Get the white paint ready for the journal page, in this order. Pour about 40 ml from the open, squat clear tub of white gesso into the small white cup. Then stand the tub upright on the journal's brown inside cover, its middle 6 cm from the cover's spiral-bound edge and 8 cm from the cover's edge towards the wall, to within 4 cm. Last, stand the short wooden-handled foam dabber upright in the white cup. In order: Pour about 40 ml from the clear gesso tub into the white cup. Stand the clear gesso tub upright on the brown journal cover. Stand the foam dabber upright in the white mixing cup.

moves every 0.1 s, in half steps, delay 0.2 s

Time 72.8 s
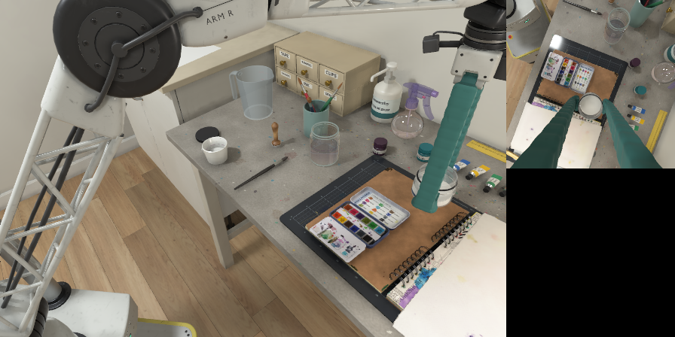C541 R577639381498600500563501577079e453530352

R502530498
R500526498
R500520500
R500512500
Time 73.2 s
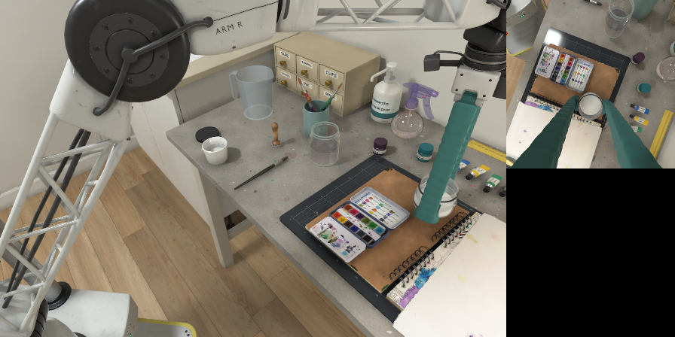C541 R579647380499600500563501577079e455531352

R500508500
R500506500
R500506500
R500504500
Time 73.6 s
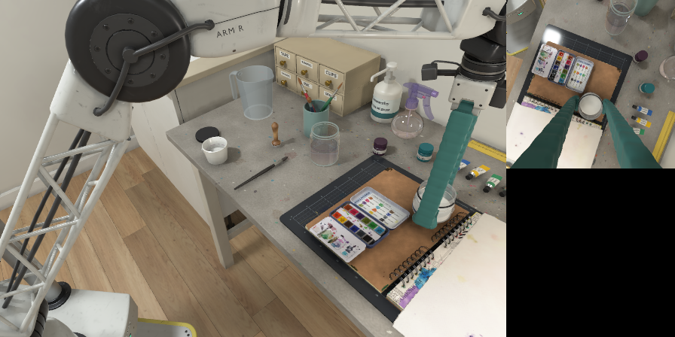C541 R579651380499600500563501577079e455531352

R500504500
hold
R500502498
hold
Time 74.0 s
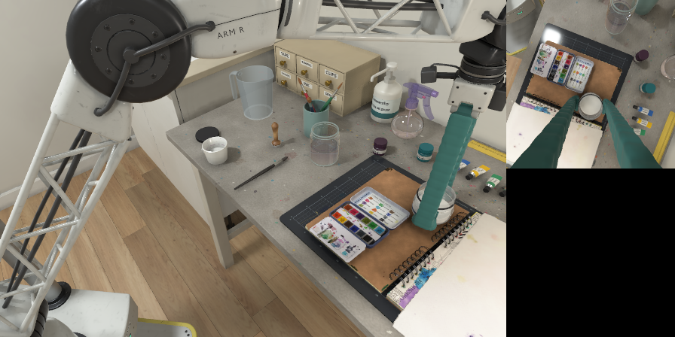C541 R579652380499600500563501577079e455532352

hold
hold
R500502500
R500502500500500500516
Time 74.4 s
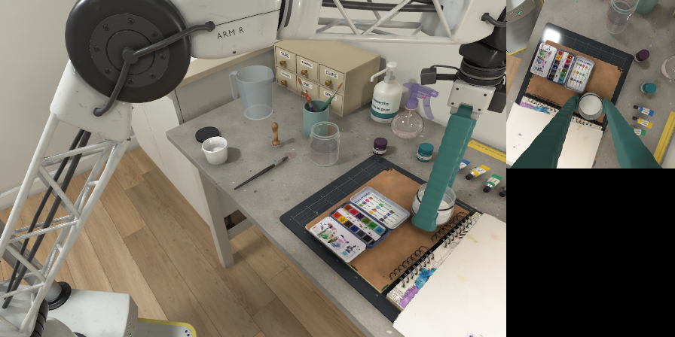C541 R579652380499600500563501577079e455531352

hold
hold
hold
hold
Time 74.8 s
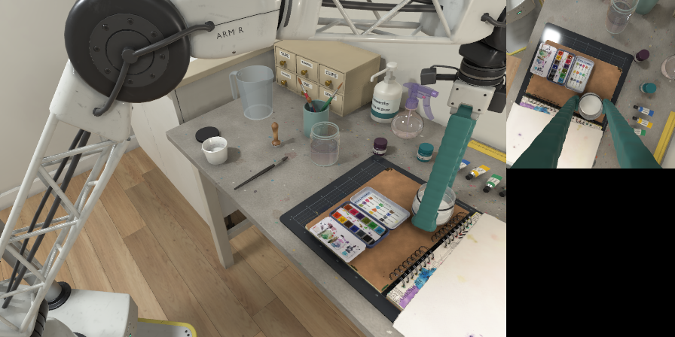C541 R579652380499600500563501577079e455531352

hold
hold
R500496500
R500490500
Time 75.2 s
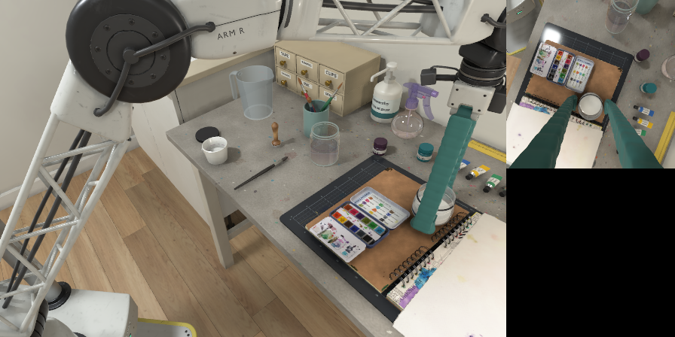C541 R579653380499600500563501577095e455532352

R500478500
R500466500
R500456498
R500450498
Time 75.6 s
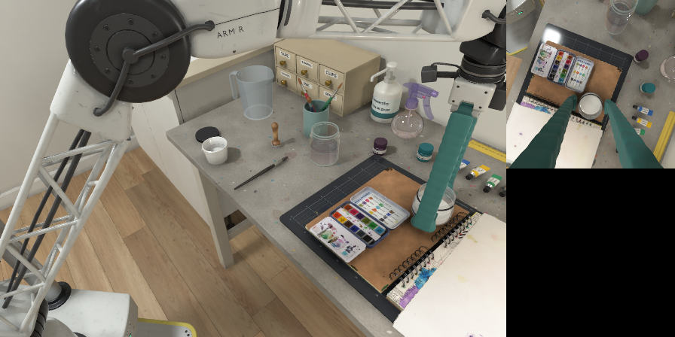C541 R579651380499600500563501577095e455531352

R500448500
R500454500
R500462500500500500500
R500470500
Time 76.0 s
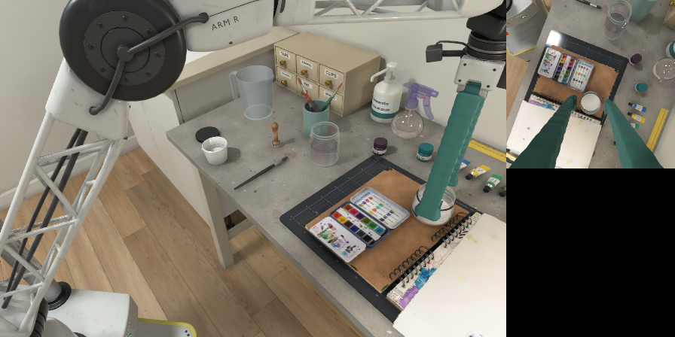C541 R579640380499600500563501577095e454531352

hold
R500496500
hold
hold
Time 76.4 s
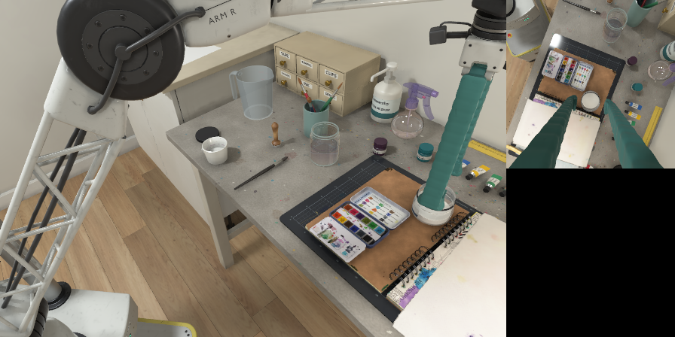C541 R579634380500600500563500577095e454530352

R496498501
R490496502502502502500
R479492505507504505500
R470490505512506506500
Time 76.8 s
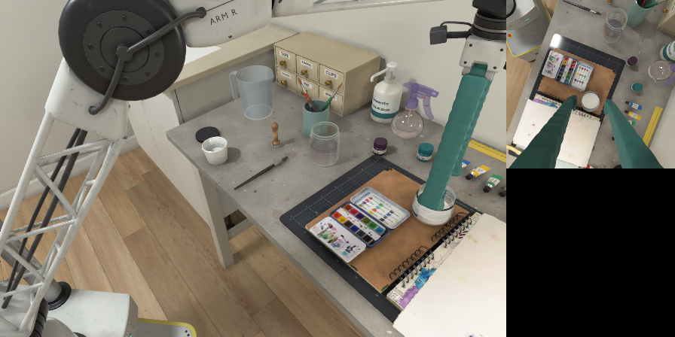C541 R579634380499600500563501577095e454530352

R462488506514508507500
R455486508516508509492
R445486510519510510500
R437484512523512511484
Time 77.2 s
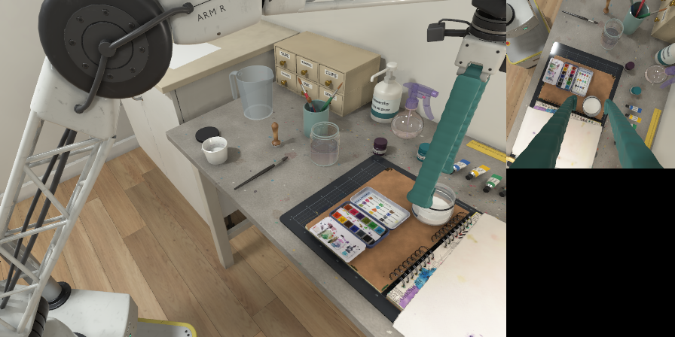C541 R573632381496600506567498575095e451528349

R432484515525514513500
R428486516526514515481
R421488522528514516500
R415490523530516516491
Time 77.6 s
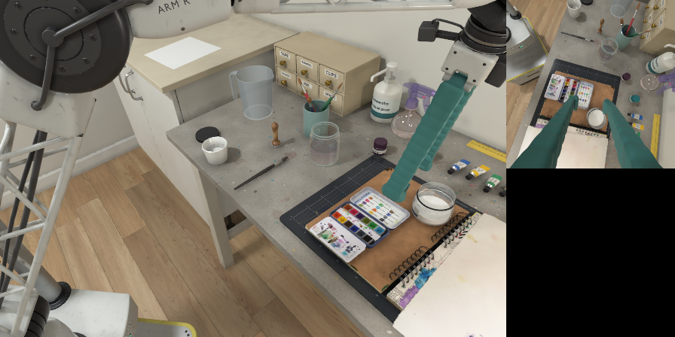C541 R561629384491597522573492568081e443521342

R410490529532516515500
R409490531533516517492
R407496533533516519500
R406498540533516519500
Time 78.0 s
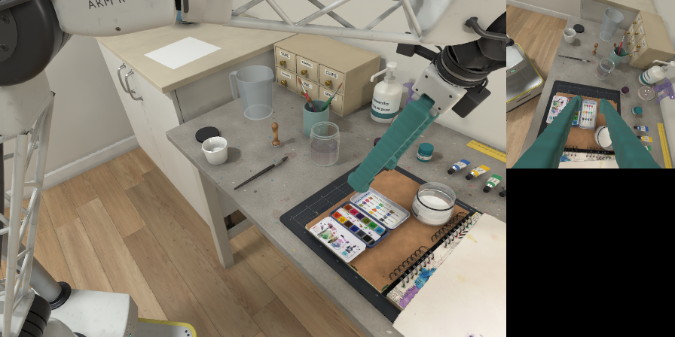C541 R543627389485589542581486557063e431514334

R409500549533518519500
R411502559533518517500
R415510568533516517500
R421514577531516518500
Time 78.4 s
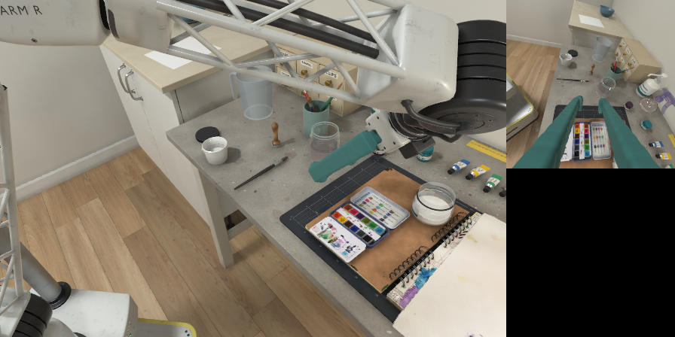C541 R524627398482575564589485542055e420508329

R432518581531516518500
R439516582530514516500
R449516583528514514500
R458514585526512515500
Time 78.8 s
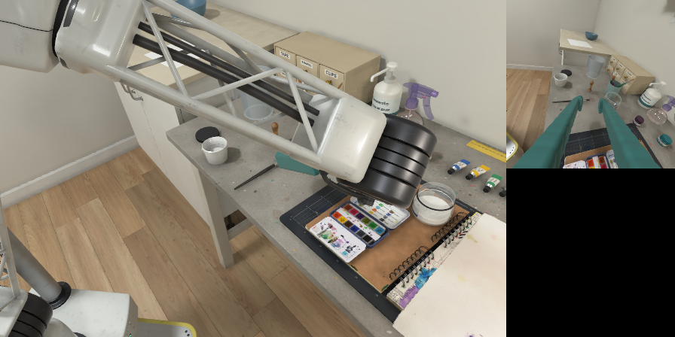C541 R507629413484556581595487527055e413504328

R468514587523512513500
R479516587523512513500
R484516584521510512500
R493518577518508508500
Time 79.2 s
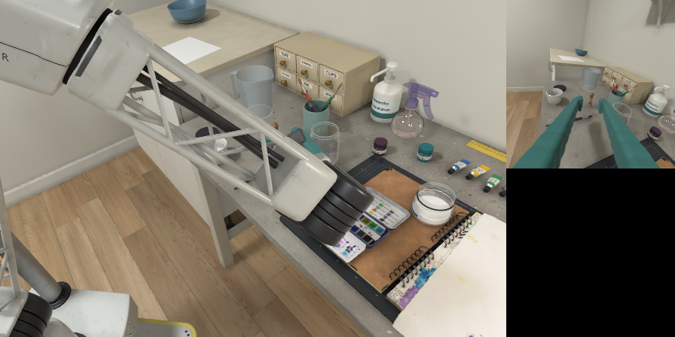C541 R498633430488539592599493515055e415505330

R496516575516508507500
R497516568513508505500
R500516562509506504500
R500514553505502503500
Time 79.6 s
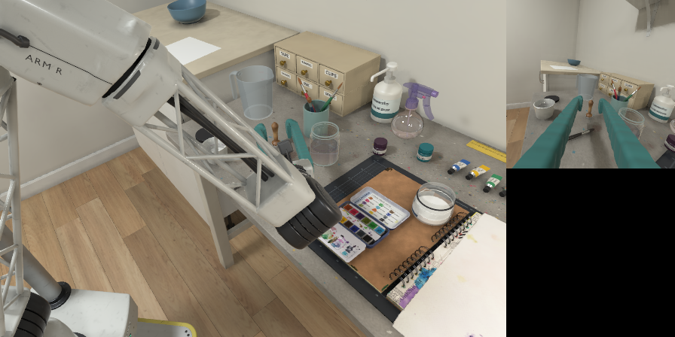C541 R496636447493526596600498508055e422509336

R499510541
R499508533
R499506521502502500500
R499502515
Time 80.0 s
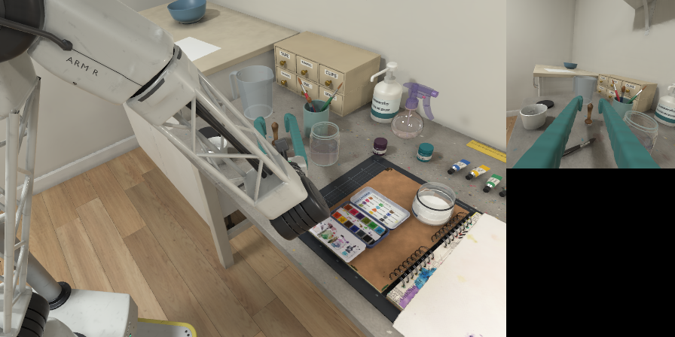C541 R496639459494521598600500506055e427512342

R499500506
hold
hold
R500500500500500500460
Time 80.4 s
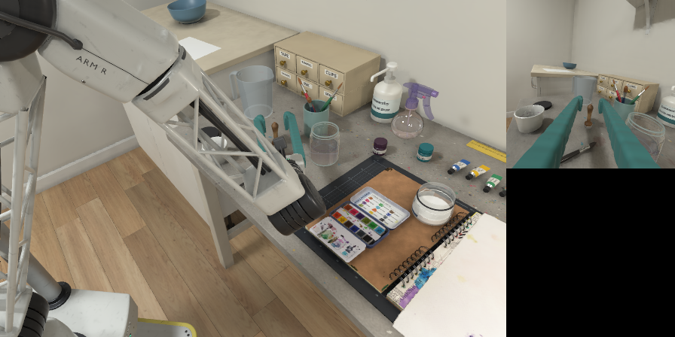C541 R496639462495521598600500505055e428512344

R500500500500500500460
R500500500500500500460
R500498498500500500460
R500498498500500500467
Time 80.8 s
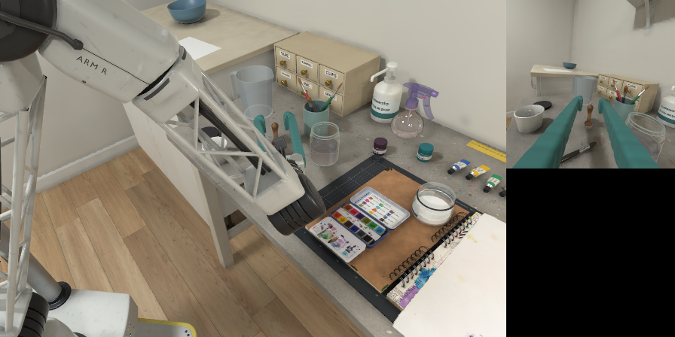C541 R496640462495521598600500505052e428513344

hold
hold
hold
hold
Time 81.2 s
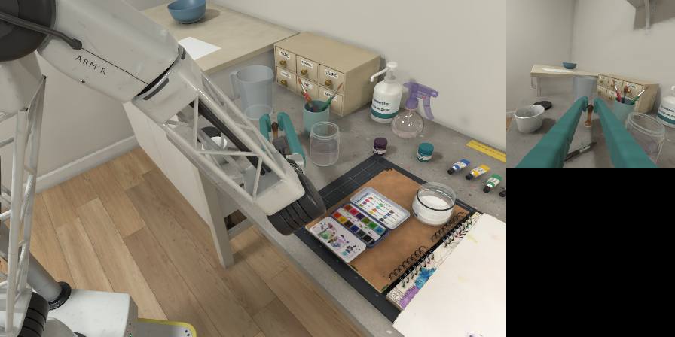C541 R496639462495521598600500505017e428512344

R500500500500500500493
R500500500500500500504
hold
hold
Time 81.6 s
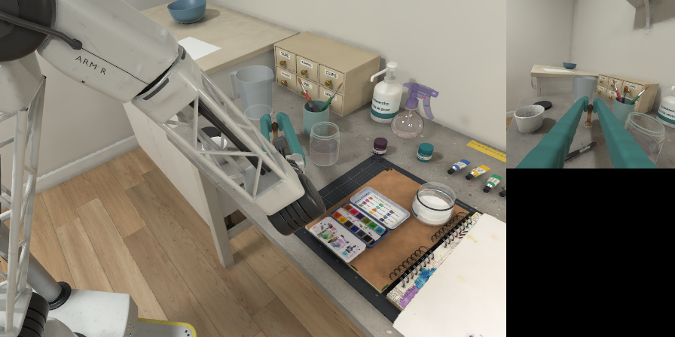C541 R496639462495521598600500505015e428512344

hold
hold
hold
R500496500
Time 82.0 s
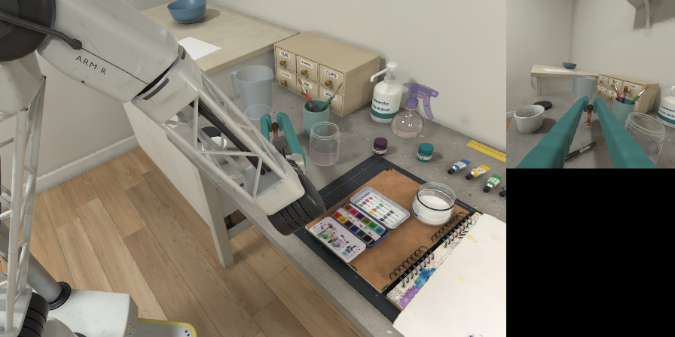C541 R496639462495521598600500505015e428512344

R498490500
R496480501
R496472499
R491466498
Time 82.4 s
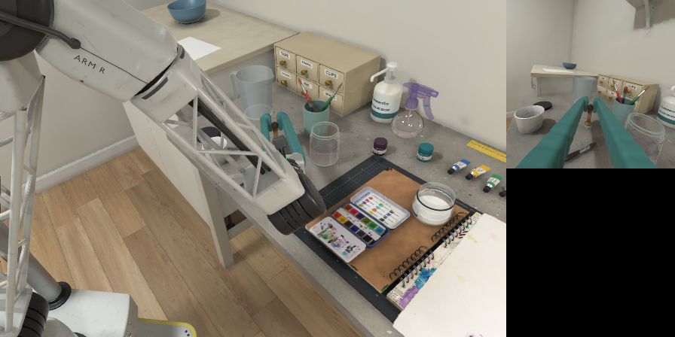C541 R496639462495521598600500505015e427512344

R485460497500498500500
R476456495
R472456494500496500500
R461456492502494500500
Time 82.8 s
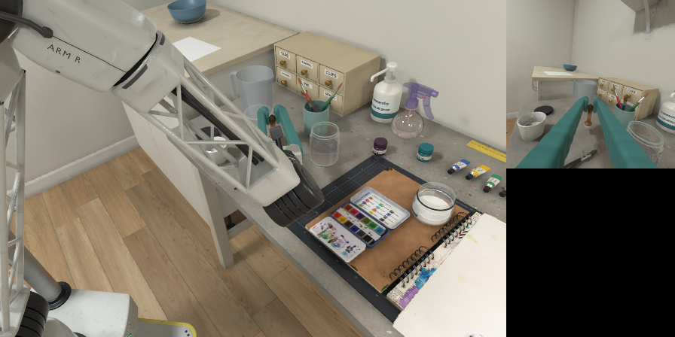C541 R494632462495521598600500505015e421509343

R451462491502490502500
R442468489502488502500
R438476487500488500500
R433482486500486500500
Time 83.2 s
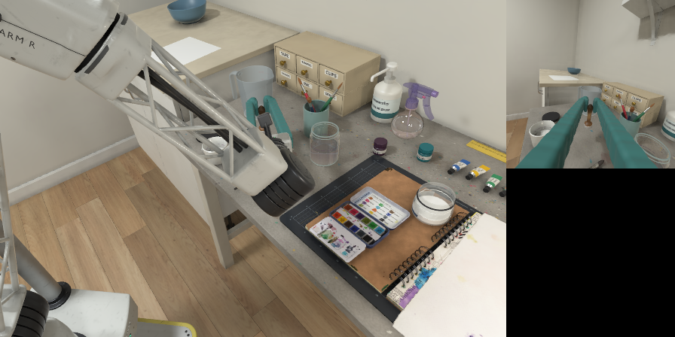C541 R486623460491521597600500509015e411504341

R431488485500486500500
R433494484500486502500
R435496486500486500500
R440504487500488500500
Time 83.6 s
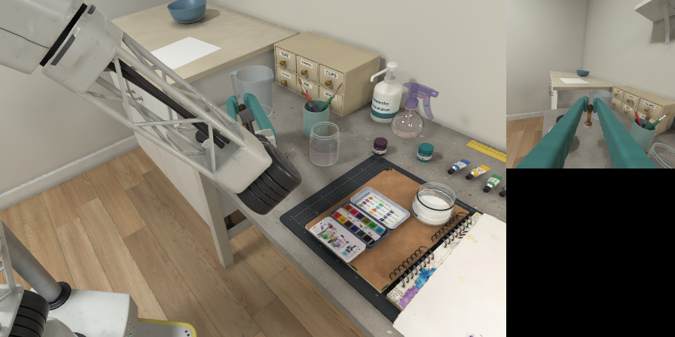C541 R472619457484521597599500516015e404501339

R444508488500490500500
R450512489500492502500
R457514491498492500500
R466516493
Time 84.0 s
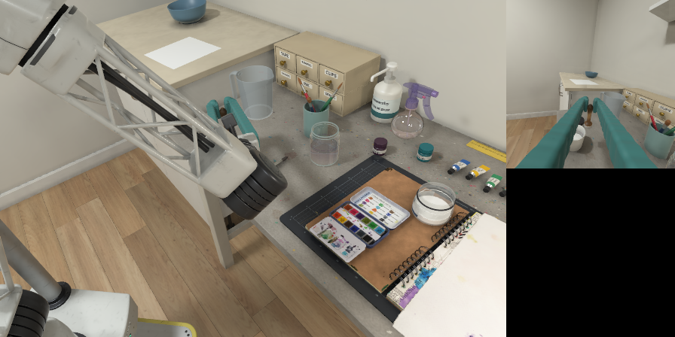C541 R459619454478520595597500523015e400500338

R472514494
R480512494
R487506497
hold
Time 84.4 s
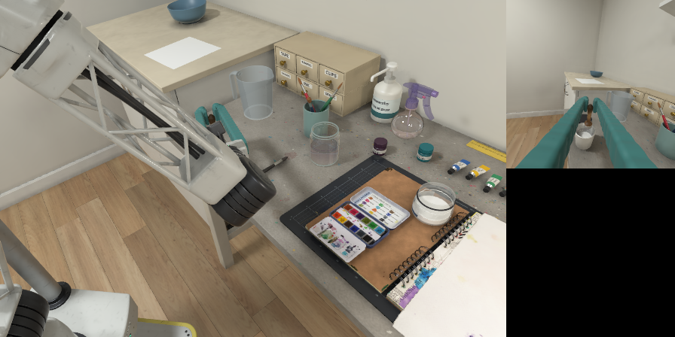C541 R452623453475520595597500526015e399500338

hold
hold
R500504500
R500506500
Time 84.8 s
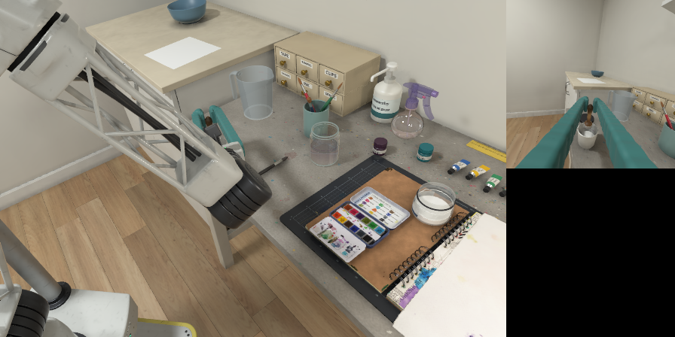C541 R450623452475521594597500526015e399500338

R502512500
R502516500
R502522500
R502524500
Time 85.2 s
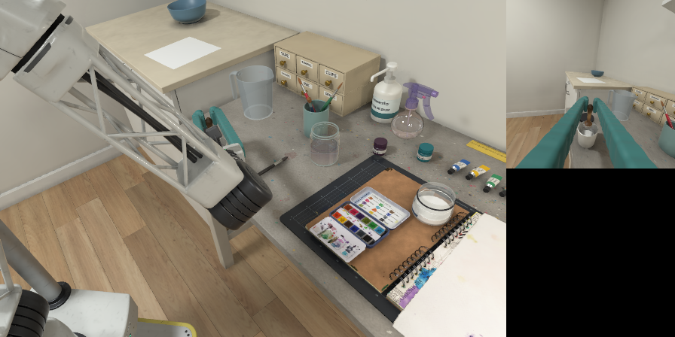C541 R450625452475521594597500526015e400500338

R502524500
R500524502
R500522500
R500522498
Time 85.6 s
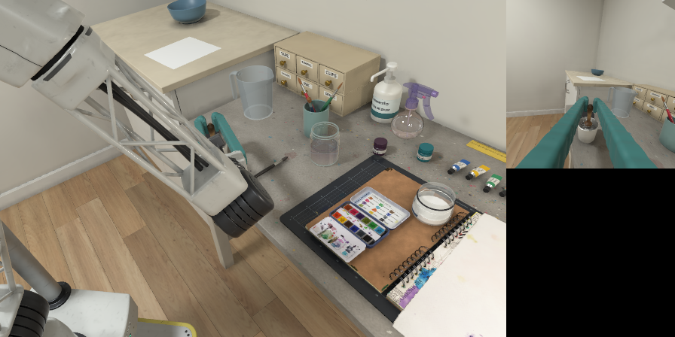C541 R450629452475520595597500526015e405502339

R500520498
R500518500
R500514500
R500512500
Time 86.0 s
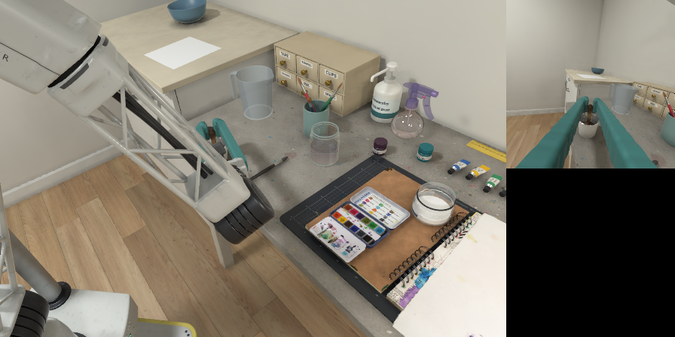C541 R450634452475521595597500526015e410504340

R498510500
R498508500
R500506500
R500506500
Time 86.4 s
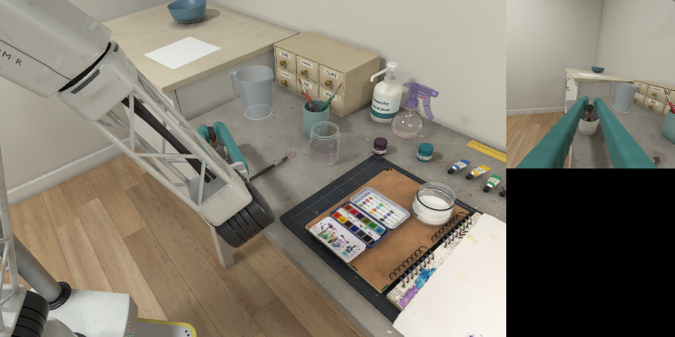C541 R450637452475521594597500526015e412505340

R500504500
R500504500
hold
hold
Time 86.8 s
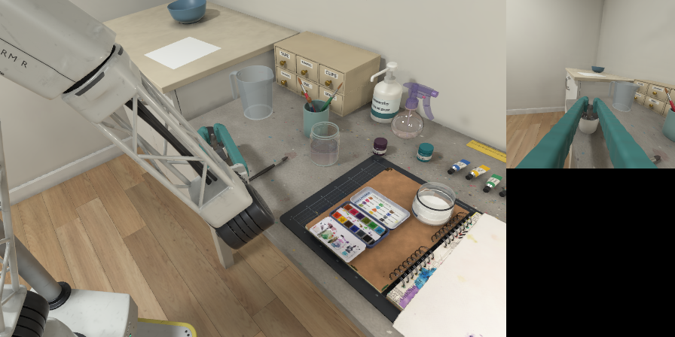C541 R450638452475521594597500526015e413505341

R498504500
hold
hold
R500502500
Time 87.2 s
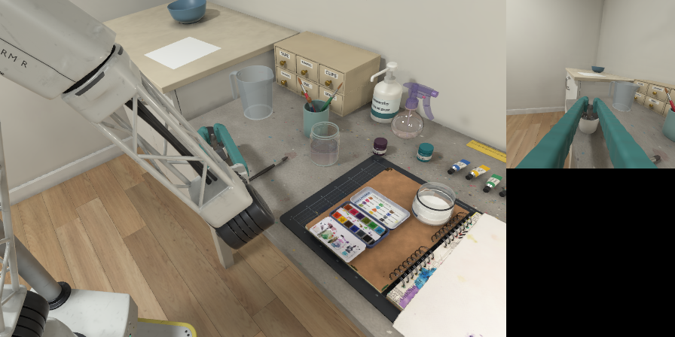C541 R450638452475521594597500526015e413505341

R500500500
hold
R498500500500500500534
hold
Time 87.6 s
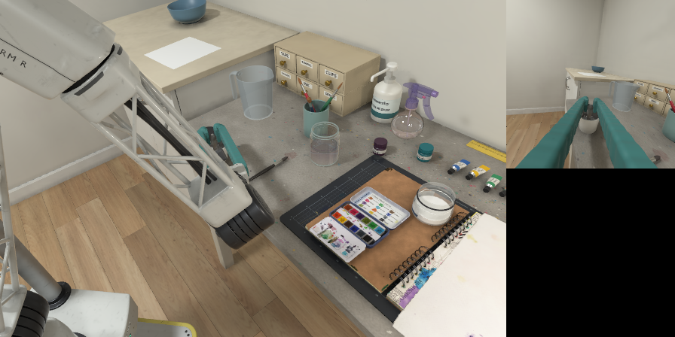C541 R450638452475521594597500526015e413505341

hold
hold
hold
hold
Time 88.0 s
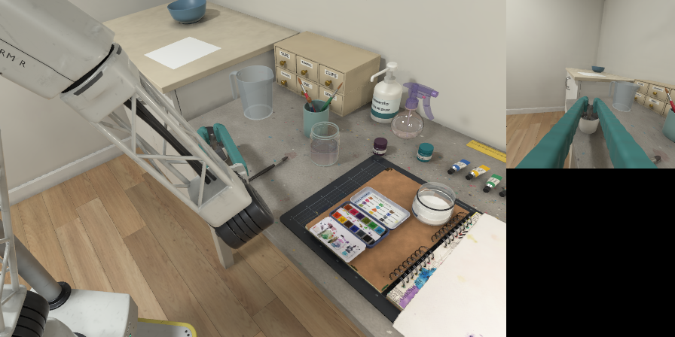C541 R450638452475521594597500526021e413505341

hold
hold
R502500498
R501496496
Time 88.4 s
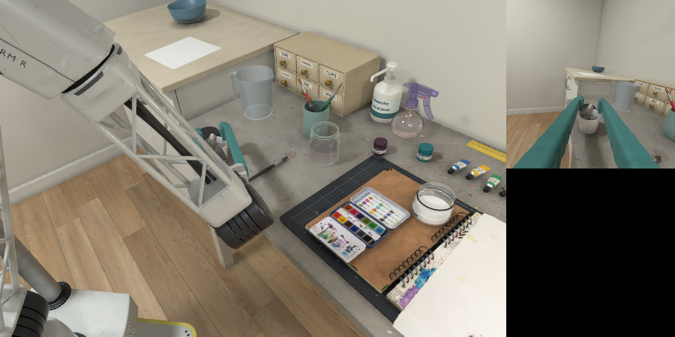C541 R450638452475521594597500526050e413505341

R502492491
R504486483
R506482474
R507476468
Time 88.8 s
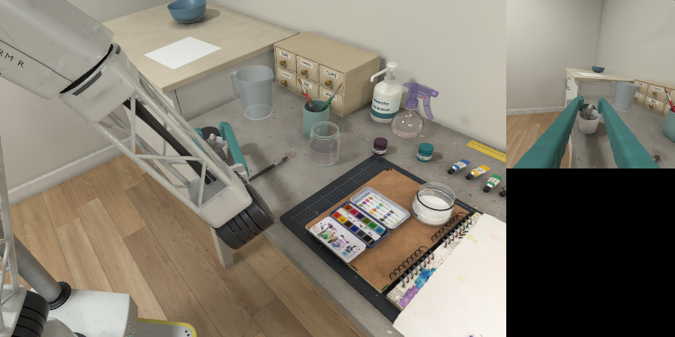C541 R450637451475521594597500526050e412505340

R510470463
R511464459
R510460455500500502530
R510458453
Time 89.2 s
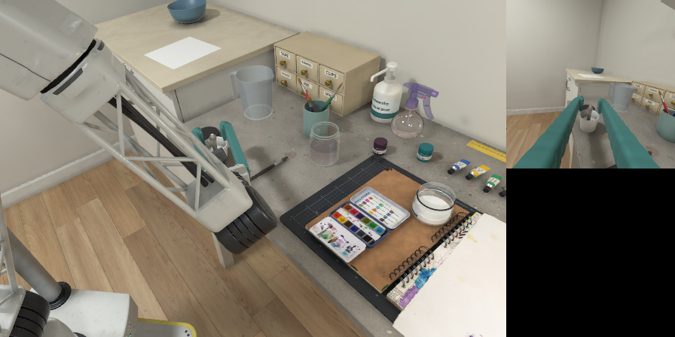C541 R452633445475521594597500526050e408503336

R512456452
R513456456
R512456460
R508458463
